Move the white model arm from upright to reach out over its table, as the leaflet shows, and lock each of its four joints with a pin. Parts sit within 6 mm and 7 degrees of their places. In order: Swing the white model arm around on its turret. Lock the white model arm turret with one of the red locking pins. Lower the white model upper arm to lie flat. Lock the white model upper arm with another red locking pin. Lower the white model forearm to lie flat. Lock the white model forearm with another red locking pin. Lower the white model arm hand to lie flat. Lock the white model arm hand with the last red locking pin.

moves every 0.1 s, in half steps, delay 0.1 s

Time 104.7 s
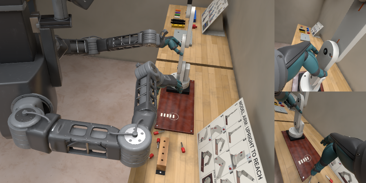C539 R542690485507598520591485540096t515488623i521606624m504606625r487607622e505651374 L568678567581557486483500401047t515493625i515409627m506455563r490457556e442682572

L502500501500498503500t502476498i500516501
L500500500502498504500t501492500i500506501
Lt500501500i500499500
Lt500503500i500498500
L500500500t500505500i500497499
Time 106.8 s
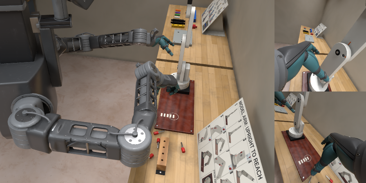C539 R542690485507598520591485540073t515488623i516605624m505547592r489545596e505651374 L555678570580559488485500401064t515507624i515400625m506457574r490460566e431681579

Rm501497492r501498486
Rm500500495r500500494
hold
R503506492502502501500t500509502i500485502m500501497
R513520477502506504500t500512502i500483502
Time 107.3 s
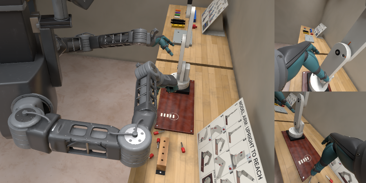C539 R542690485507598521591485539072t515488623i515605624m506544575r490540566e505651374 L555678570580559488485500401064t515507624i515400625m506457574r490460566e431681579

R523538457504508505500t500512501i500485501
R532552439507512508500t500511500i500489500
R537562428507516510500t500509500i500489500
R541566426507516510500t500510500i500489500
R541566426507516510500t500510500i500489500
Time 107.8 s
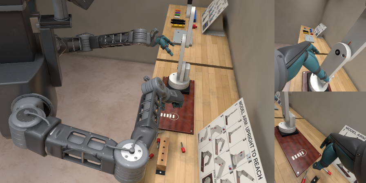C539 R550702471503597525595490529042t515506625i515581626m506544574r490540566e502657364 L555678570580559488484500401064t515507624i515400625m506457574r490460566e431681579

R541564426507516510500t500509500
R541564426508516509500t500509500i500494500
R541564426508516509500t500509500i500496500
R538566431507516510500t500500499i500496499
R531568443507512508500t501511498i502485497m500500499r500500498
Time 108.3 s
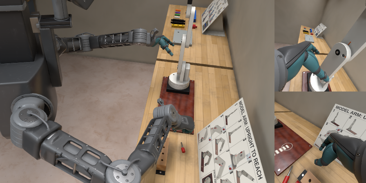C539 R561720451498595532599497514023t515520625i515571626m506544574r490540566e496665352 L555678570580559488485500401064t515507624i515400625m506457574r490460566e431681579

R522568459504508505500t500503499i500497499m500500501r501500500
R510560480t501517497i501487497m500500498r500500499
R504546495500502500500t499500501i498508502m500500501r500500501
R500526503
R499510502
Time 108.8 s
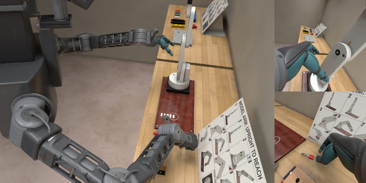C539 R564735444497594534600500509009t516529623i516563625m506544574r490540565e493671349 L555678570580559488485500401064t515507624i515400625m506457574r490460566e431681579

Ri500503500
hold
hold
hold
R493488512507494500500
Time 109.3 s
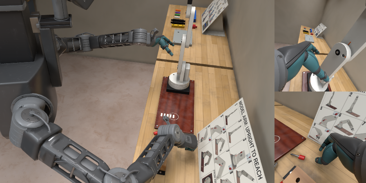C539 R564735444497594534600500509017t515525625i515569625m506544575r490540566e493671350 L555678570580559488485500401064t515507624i515400625m506457574r490460566e431681579

R484476528516488502500
R478468539520484503500
R477470543522484504500
R481488538520486503500
R487512527516488502500
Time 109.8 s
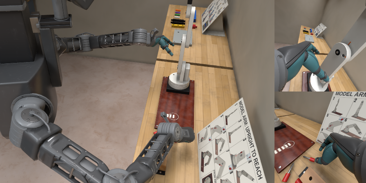C539 R559729453490588547598500520017t515525625i515569625m506544575r490540566e493671349 L555678570580559488485500401064t515507624i515400625m506457574r490460566e431681579

R493532515509494502500
R498536506
R499526502
R501512498
hold
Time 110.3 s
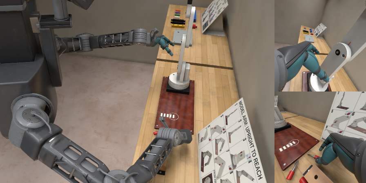C539 R558735456488585551597500524017t515525625i515569625m506544575r490540566e493675350 L555678570580559488485500401064t515507624i515400625m506457574r490460566e431681579

hold
hold
R495510506499506502500
R492518511500514500500
R494522511
R498524503500504500500
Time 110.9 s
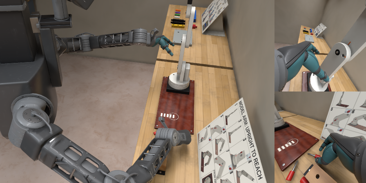C539 R557738457490585552598500519017t515525625i515569625m506544575r490540566e492677351 L555678570580559488485500401064t515507624i515400625m506457574r490460566e431681579

R500526500
R498522499
R499514502t501498500
R499508502
Rt500498500
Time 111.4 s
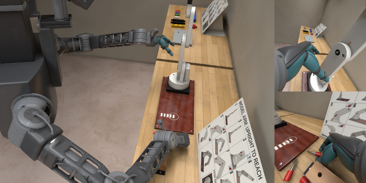C539 R557743458491585552598500517016t515525624i515569625m506544575r490540566e492680353 L555678570580559488485500401064t515507624i515400625m506457574r490460566e431681579

hold
Rt499498500
hold
Rt499504500i500496500
R495504504
R492504507i500495500
R494502505t499505500i500495500
Rt499504500i500495500
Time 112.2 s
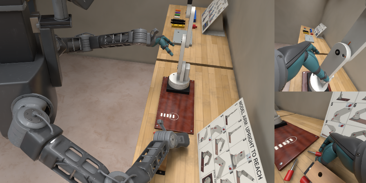C539 R557743458491585552598500517012t516528624i515565625m506544575r490540566e492680353 L555678570580559488485500401064t515507624i515400625m506457574r490460566e431681579

Rt500504500i500495500
Rt500504500i501495500
Rt500504500i501495500
Rt499502499i500497499
Rt500506498i501493498m500500498r500500499
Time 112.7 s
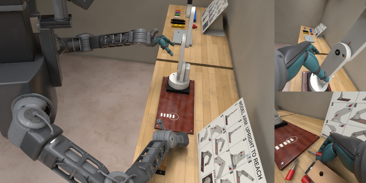C539 R557743458491585552598500517005t516532625i516560626m506544575r490540566e492680353 L555678570580559488485500401064t515507624i515400625m506457574r490460566e431681579

Rt500511496i501490496m500500497r500500497
Ri502489496
Rt500512497i502489496m500500497r500500497
Rm500500497r500500497
Rm500500497
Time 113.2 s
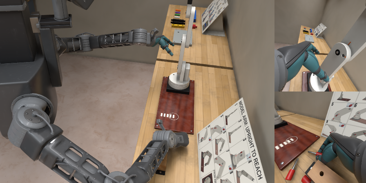C539 R557743458491585552598500517004t516533624i516558625m506544571r490540563e492680353 L555678570580559488485500401064t515507624i515400625m506457574r490460566e431681579

R500500500m500500497r500500497
R500484500
R500466500t500510497i501491497m500500497r500501497
R503452500t501506498i501494498m500500497
R501448498t501505499i500496499r500501499e506472489
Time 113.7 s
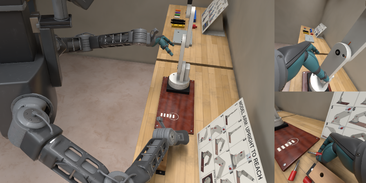C539 R556738458491585552598500517004t515533624i516558625m507544567r490541558e492679352 L555678570580559488485500401064t515507624i515400625m506457574r490460566e431681579

R500450500m500500499e506472489
R500458500m500500501r500500501e505478494
R499476502
R500492500
hold
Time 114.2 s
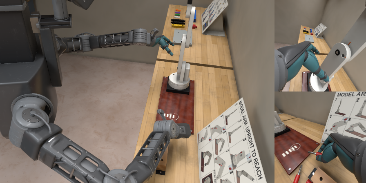C539 R556728458491585552599500517004t515533624i516559626m507544566r490541559e493673350 L555678570580559488485500401064t515507624i515400625m506457574r490460566e431681579

hold
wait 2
B500500503
B500500511
B500500524
B500500537
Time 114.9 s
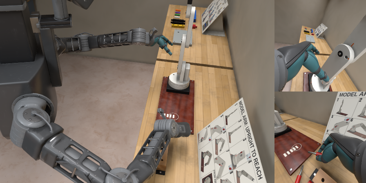C539 R556728461490585552598500519004t515533624i516559626m507544566r490541559e494673351 L552678573580559489487500401064t515507624i515400625m506457574r490460566e430681579

B500500548
B500500558
B500500566
B500500572
B500501575
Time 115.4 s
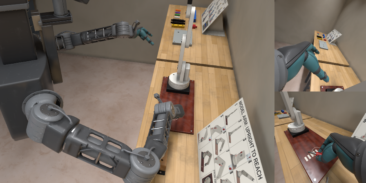C539 R550728493479585549592500539004t515533624i516559626m507544566r490541559e510673370 L523678601581559506507500400064t515507624i515400625m506457574r490460566e404681582

B500501577
B501500576
B501500573
B500500568
B500500561
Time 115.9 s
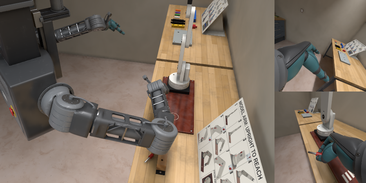C539 R532728532467585541577500563004t515533624i516559626m507544566r490541559e528673403 L476678628576559528535500406064t515507624i515400625m506457574r490460566e366681577

B500500551
B500501540
B500501529
B500500516
hold
